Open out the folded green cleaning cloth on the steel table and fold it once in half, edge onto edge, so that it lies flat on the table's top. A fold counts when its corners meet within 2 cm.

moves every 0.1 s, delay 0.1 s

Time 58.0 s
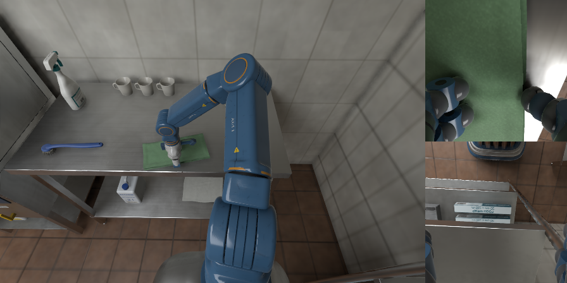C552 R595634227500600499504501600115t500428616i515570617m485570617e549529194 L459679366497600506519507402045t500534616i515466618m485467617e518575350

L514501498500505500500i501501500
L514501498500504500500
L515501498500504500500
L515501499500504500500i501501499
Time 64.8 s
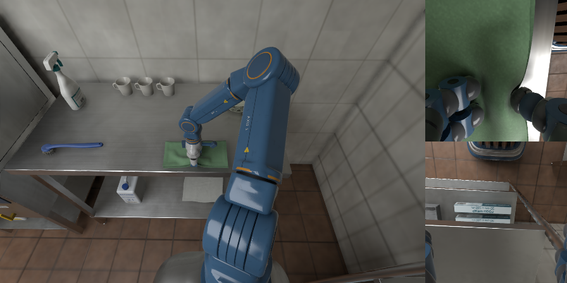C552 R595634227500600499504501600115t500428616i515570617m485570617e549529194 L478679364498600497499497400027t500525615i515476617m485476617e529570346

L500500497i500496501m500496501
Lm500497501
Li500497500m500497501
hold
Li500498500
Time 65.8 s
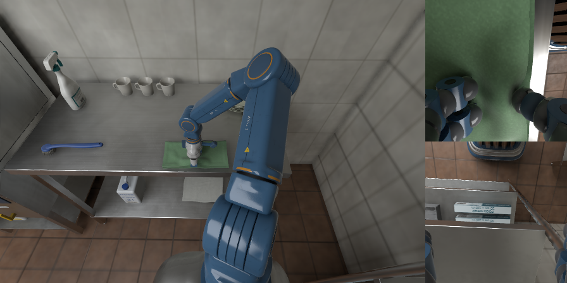C552 R595634227500600499504501600115t500428616i515570617m485570617e549529194 L478679365498600496499496400026t500525616i515476617m485477617e530570346

L500500504t500496500m500504500
L500499504t500496500i500503501m500504500
L500500504t500495500i500503501m500504500
L500500504t500495500i500504500m500504500
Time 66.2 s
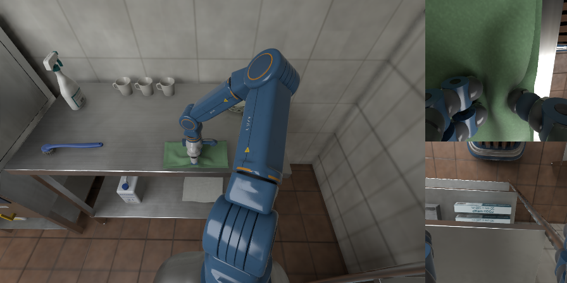C552 R595634227500600499504501600115t500428616i515570617m485570617e549529194 L478679367498600495499495400016t500520616i515480617m485482617e530571346

L500500503t500495500i500505500m500504500
L500500502t500495500i500505500m500504500
Lt500495500m500505502
Lt500495500i500506502m500506503
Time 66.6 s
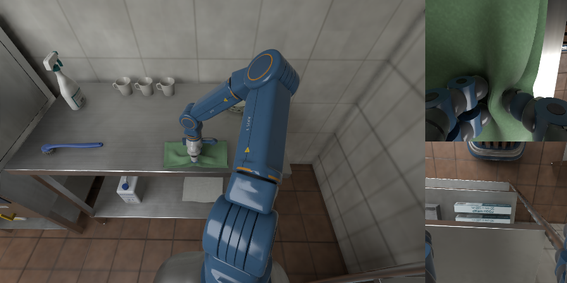C552 R595634227500600499504501600115t500428616i515570617m485570617e549529194 L478678367498600496499496400008t500515616i515484617m485486618e530571346

Lt500495500i500506503m500507502
Lt500494500i500507502m500507500
Lt500497499i500507499
Lt500498498i500507497m500505498
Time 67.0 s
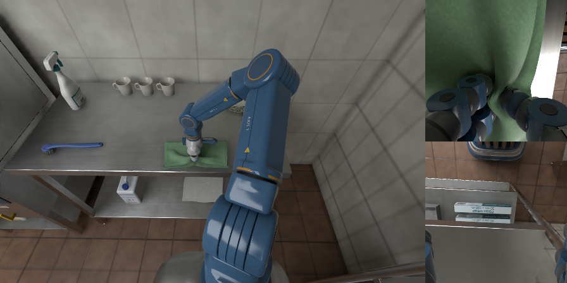C552 R595634227500600499504501600115t500428616i515570617m485570617e549529194 L478678367498600496499496400002t500514618i515488621m485490620e530571346

Li500503499
hold
hold
hold
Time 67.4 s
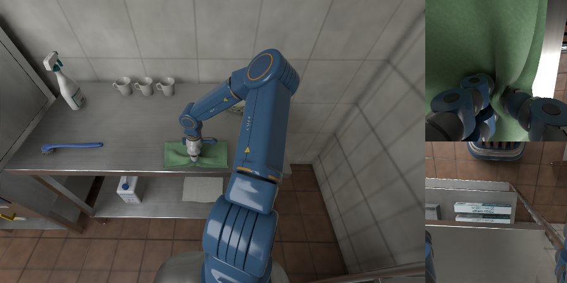C552 R595634227500600499504501600115t500428616i515570617m485570617e549529194 L478678368498600496499496400002t500515617i515489621m485492620e530571346

Lm500499500
Lt500495497i500504498m500501499
Lt500492496i500506498m500503499
Li500506497m500503498
Lt500492496
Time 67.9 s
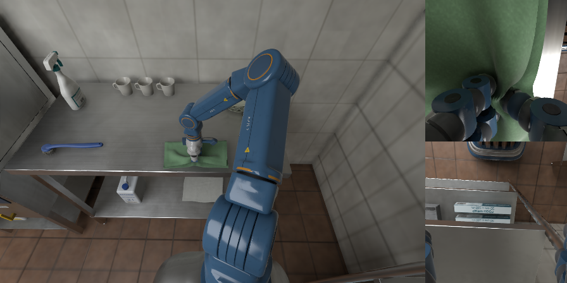C552 R595634227500600499504501600115t500428616i515570617m485570617e549529194 L478678367498600496499496400000t500514617i515492620m485492620e530571346

hold
hold
L500498500
L500495501
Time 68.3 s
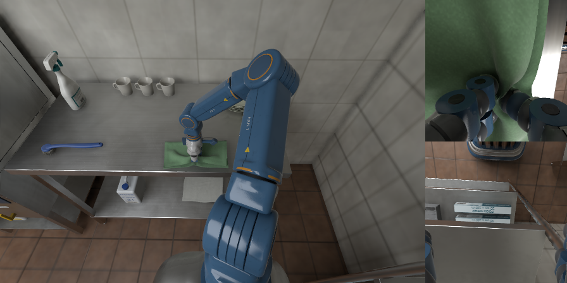C552 R595634227500600499504501600115t500428616i515570617m485570617e549529194 L478678367498600496499496400000t500514617i515493619m485492619e530571346

L500493503500501500500
L499492505
L500492509499500499500
L500493513
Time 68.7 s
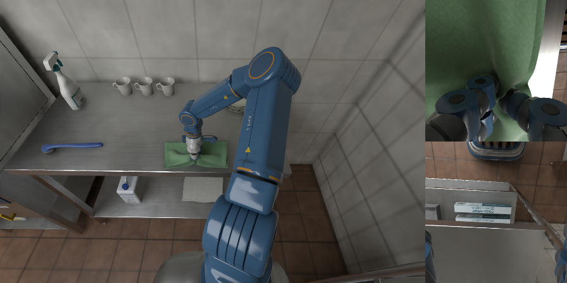C552 R595634227500600499504501600115t500428616i515570617m485570617e549529194 L478675370499600495498495400000t500514617i515493619m485491619e530569346

L500495516499500500500
L500497517
L500499516499500500500e503511503
L500499515499500500500
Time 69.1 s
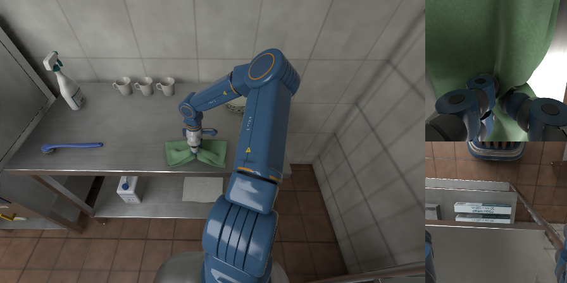C552 R595634227500600499504501600115t500428616i515570617m485570617e549529194 L478673376499600494498494400000t500514617i515493619m485492619e530573347

L501500516499500500500
L500500516499500500500
L499500515
L499500515499500500500
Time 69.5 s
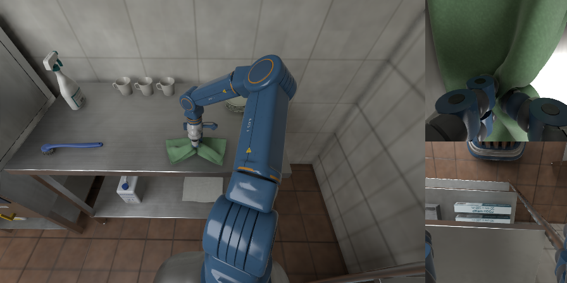C552 R595634227500600499504501600115t500428616i515570617m485570617e549529193 L479673383499600492498492400000t500514617i515493619m485492619e530577348

L500500514
L500500512
L500500509500500500500
L500500506
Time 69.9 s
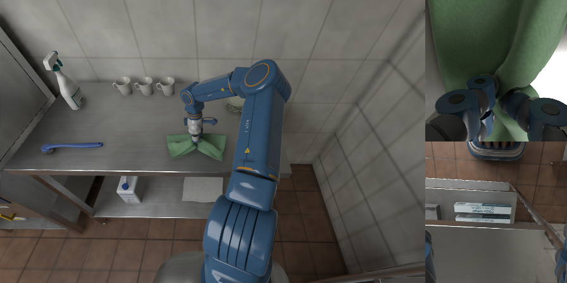C552 R595634227500600499504501600115t500428616i515570617m485570617e549529193 L478673389499600491498491400000t500514617i515493619m485492619e528580349

L500500504
hold
hold
hold
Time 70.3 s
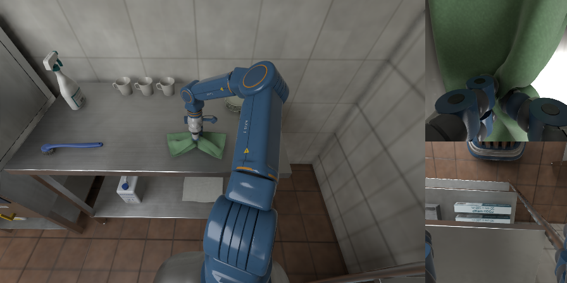C552 R595634227500600499504501600115t500428616i515570617m485570617e549529193 L479673390499600491498491400000t500514617i515493619m485492619e528580350

L500498499t500494497i500502499m500503499
L500495497t500495497
L500492496t500495498i500501500m500502500
L500491495501500500500t500496498
L499490493
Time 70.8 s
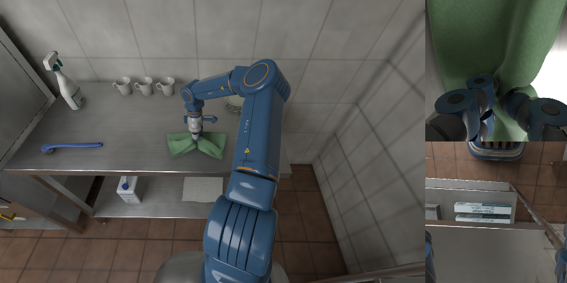C552 R595634227500600499504501600115t500428616i515570617m485570617e549529193 L479671389499600491498491400000t500513617i516492620m485491620e529577348

L499490491501500500500i499501499
L500491491501500500500t500497498
L501493490501500500500m500501500
L500493489501500500500e505490495
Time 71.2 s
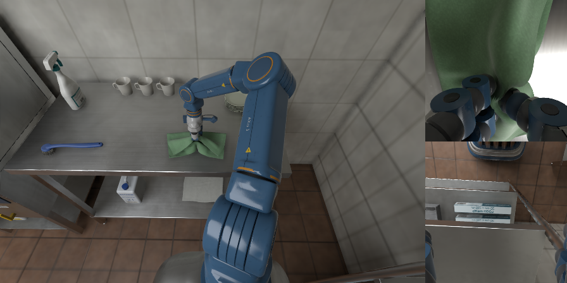C552 R595634227500600499504501600115t500428616i515570617m485570617e549529194 L479667385499600493498493400000t500513616i516490620m485492620e530571346

L499494488501500500500t500497499
L499496488501500500500
L499497489501499500500
L499498491
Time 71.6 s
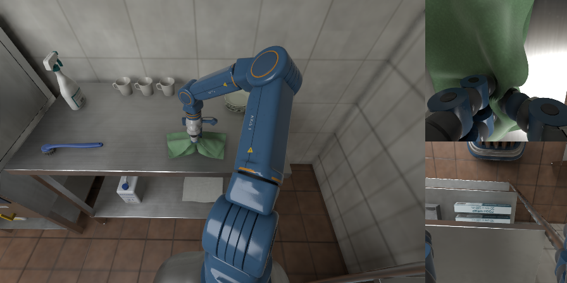C552 R595634227500600499504501600115t500428616i515570617m485570617e549529194 L478665380499600495498495400000t500513616i516490620m485491620e531567344

L500499494501500500500
L500500497
hold
hold
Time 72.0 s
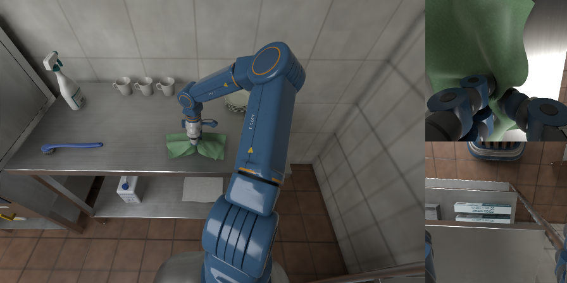C552 R595634227500600499504501600115t500428616i515570617m485570617e549529194 L478664378499600496499496400000t500512616i516490620m485490620e531566344

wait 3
L499501498
L499502496
L500504493
L500507491
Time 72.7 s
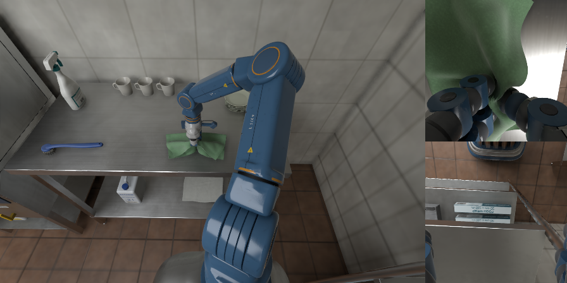C552 R595634227500600499504501600115t500428616i515570617m485570617e549529194 L478666376499600496499496400000t500512616i516490620m485490620e531566344

L499510490
L498511490
L499511490
L500510491
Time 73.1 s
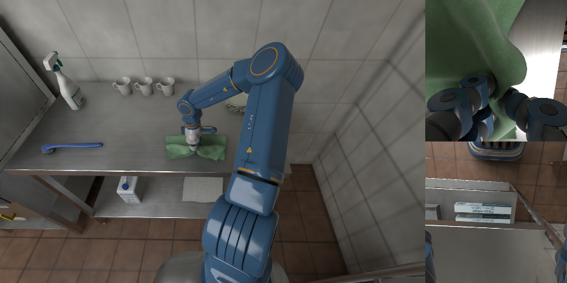C552 R595634227500600499504501600115t500428616i515570617m485570617e549529194 L478670372499600496499496400000t500512616i516490620m485490620e530567344

L500510491
L499509492e501506502
L499507494
L500505497
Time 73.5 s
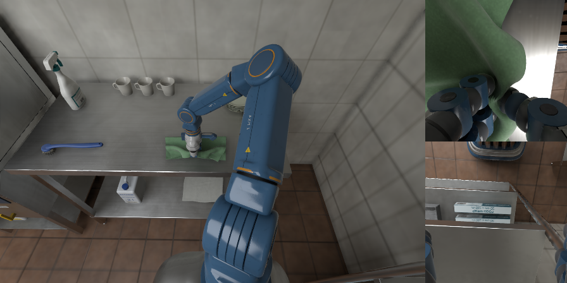C552 R595634227500600499504501600115t500428616i515570617m485570617e549529193 L478674368499600496499496400000t500512616i516490620m485490620e530569345

L500502499
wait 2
Lt500499499i500502500m500501500
Lt500501500i500499500m500499500
Lt500504499i499496498m500495498
Lt500504499i499495497m500493498
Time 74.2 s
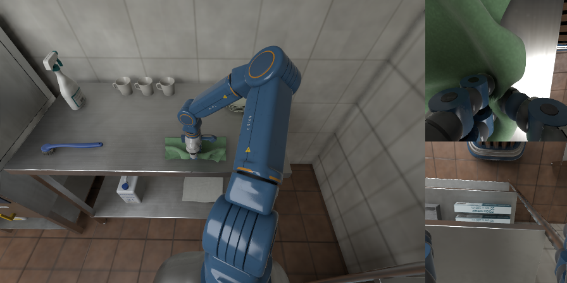C552 R595634227500600499504501600115t500428616i515570617m485570617e549529193 L478675368499600496499496400001t500514617i516489620m484491620e530569345

Lt500504499i499493497m500491497
Li500494498m500490499
Li500497499m500496499
Li500499500m500499500
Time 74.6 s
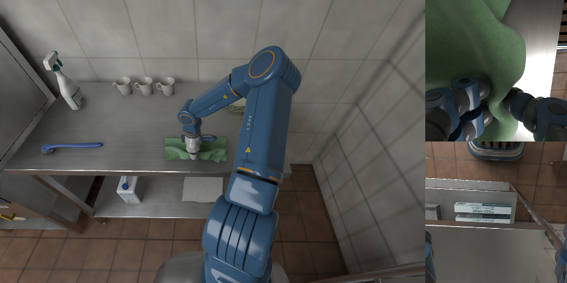C552 R595634227500600499504501600115t500428616i515570617m485570617e549529193 L478675368499600496499496400011t500517615i515484617m484483618e530569345

hold
hold
Lt500499500
hold
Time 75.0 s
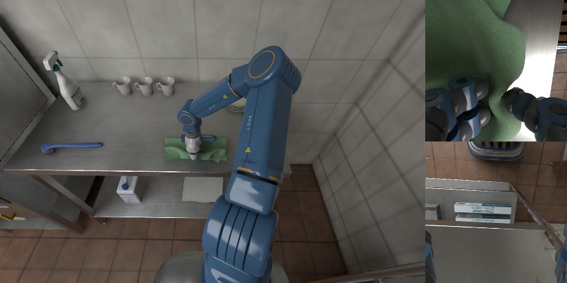C552 R595634227500600499504501600115t500428616i515570617m485570617e549529193 L478675368499600496499496400011t500517615i515484617m484483617e530569345

Lm500501500
hold
Li500501500
Lt500496501i500505502m500505502
Lm500506503
Lt500495500i500507502m500508501
Lt500494500i500508500m500508499
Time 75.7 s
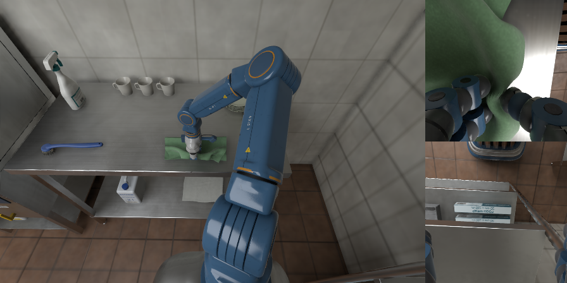C552 R595634227500600499504501600115t500428616i515570617m485570617e549529193 L478675368499600496499496400005t500514616i515487620m484487621e530569345

Lt500494499m500507497
Lt500494500i500506498
Li500505498m500505498
Lt500498499i500505498m500501500
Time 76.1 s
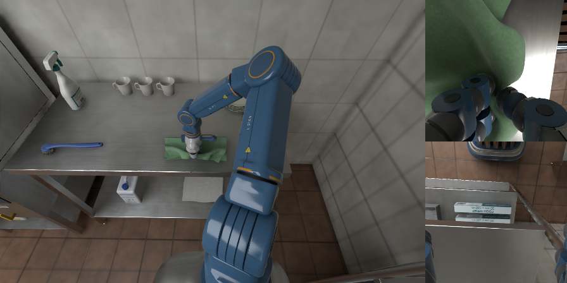C552 R595634227500600499504501600115t500428616i515570617m485570617e549529193 L478675368499600496499496400000t500511618i516490621m484489621e530569345

Lt500499498
hold
hold
Lt500495498i499501500m501503499
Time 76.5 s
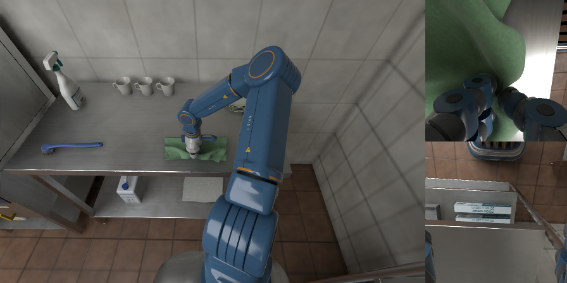C552 R595634227500600499504501600115t500428616i515570617m485570617e549529193 L478675368499600496499496400000t500512618i516491620m484490621e530569345

Lt500492496i499503499m501505498
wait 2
L500495504
L501490507
L501490508
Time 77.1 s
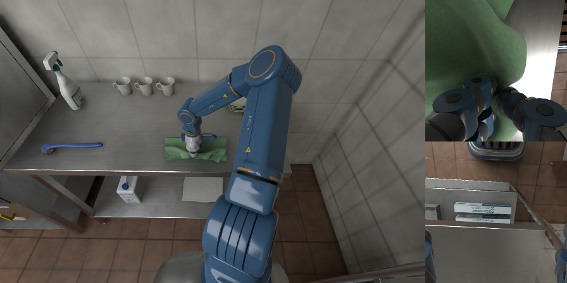C552 R595634227500600499504501600115t500428616i515570617m485570617e549529193 L478672370499600496499496400000t500512617i516491620m485490621e530568345

L501493509
L500495511
L500495511499500500500
L500496511
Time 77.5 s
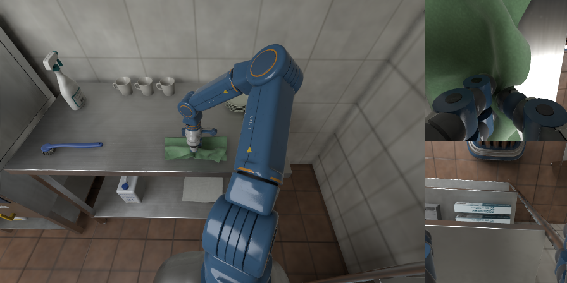C552 R595634227500600499503501600115t500428616i515570617m485570617e549529193 L478670374499600496499496400000t500512617i516491620m485490621e530568345

L501496511
L500497512
L500498513499500500500
L500500508
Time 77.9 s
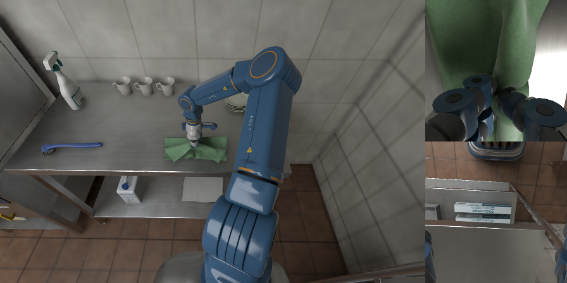C552 R595634227500600499504501600115t500428616i515570617m485570617e549529194 L478668380499600495499495400000t500512617i516491620m485490620e530570346

hold
hold
hold
hold
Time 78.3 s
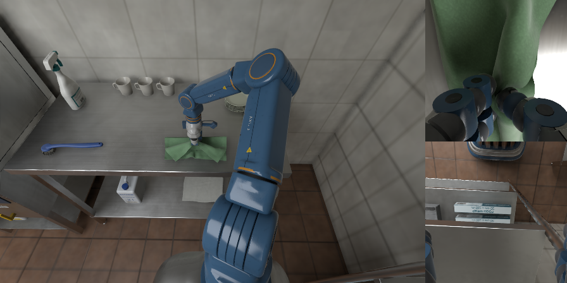C552 R595634227500600499504501600115t500428616i515570617m485570617e549529194 L478669380499600494499494400000t500512617i516491620m485490620e530571346

L500500503
L500500507
L500501511
L500502515
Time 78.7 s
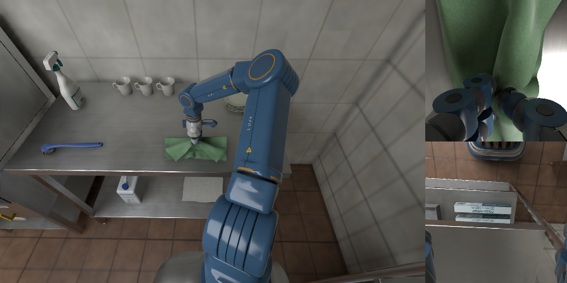C552 R595634227500600499504501600115t500428616i515570617m485570617e549529194 L478669383499600494499494400000t500512617i516491620m485490620e530572347

L500503518
L500503519
L499503521501500500500
L499503521e495515506
